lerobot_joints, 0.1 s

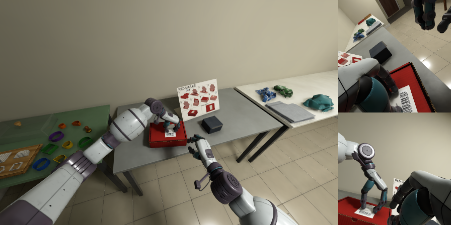R joints -2 41 -25 137 149 37 -105, 501 -121 958, 63 34 -70, 75 -5 66, 16, tips 21 40 153, 30 75 155, 6 76 155. L joints 56 25 -49 93 63 -74 -30, 667 -15 886, 0 6 -100, -23 97 6, 32, tips 21 -33 153, 29 -87 155, 6 -85 155. Torso joints 535. Base. Head 0 42. Camera 154 0 1519, 74 0 -67, 0 -100 0
{"right_j1.pos": -1.9, "right_j2.pos": 40.8, "right_j3.pos": -25.3, "right_j4.pos": 137.5, "right_j5.pos": 148.7, "right_j6.pos": 36.9, "right_j7.pos": -104.8, "right_grip.pos": 13, "right_thumb_x.pos": 21.4, "right_thumb_y.pos": 39.8, "right_thumb_z.pos": 153.4, "right_index_x.pos": 30.2, "right_index_y.pos": 75.5, "right_index_z.pos": 155.0, "right_middle_x.pos": 6.2, "right_middle_y.pos": 76.1, "right_middle_z.pos": 154.7, "left_j1.pos": 56.0, "left_j2.pos": 24.7, "left_j3.pos": -48.7, "left_j4.pos": 93.4, "left_j5.pos": 62.9, "left_j6.pos": -74.4, "left_j7.pos": -30.2, "left_grip.pos": 27, "left_thumb_x.pos": 21.3, "left_thumb_y.pos": -33.0, "left_thumb_z.pos": 152.9, "left_index_x.pos": 29.1, "left_index_y.pos": -86.5, "left_index_z.pos": 155.2, "left_middle_x.pos": 5.9, "left_middle_y.pos": -85.3, "left_middle_z.pos": 155.3, "t1.pos": 534.9, "forward.pos": 0.0, "left.pos": 0.0, "turn_left.pos": 0.0, "pan.pos": -0.1, "tilt.pos": 42.1}

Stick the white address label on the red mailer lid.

{"right_j1.pos": -1.7, "right_j2.pos": 40.9, "right_j3.pos": -25.2, "right_j4.pos": 137.5, "right_j5.pos": 148.9, "right_j6.pos": 36.9, "right_j7.pos": -104.9, "right_grip.pos": 14, "right_thumb_x.pos": 21.3, "right_thumb_y.pos": 39.5, "right_thumb_z.pos": 153.6, "right_index_x.pos": 30.2, "right_index_y.pos": 74.8, "right_index_z.pos": 154.5, "right_middle_x.pos": 6.3, "right_middle_y.pos": 76.2, "right_middle_z.pos": 154.8, "left_j1.pos": 55.3, "left_j2.pos": 25.1, "left_j3.pos": -49.1, "left_j4.pos": 94.9, "left_j5.pos": 62.2, "left_j6.pos": -74.7, "left_j7.pos": -29.2, "left_grip.pos": 31, "left_thumb_x.pos": 21.4, "left_thumb_y.pos": -32.9, "left_thumb_z.pos": 152.9, "left_index_x.pos": 29.8, "left_index_y.pos": -92.2, "left_index_z.pos": 156.0, "left_middle_x.pos": 5.9, "left_middle_y.pos": -87.6, "left_middle_z.pos": 156.1, "t1.pos": 534.3, "forward.pos": 0.0, "left.pos": 0.1, "turn_left.pos": 0.0, "pan.pos": -0.1, "tilt.pos": 42.1}
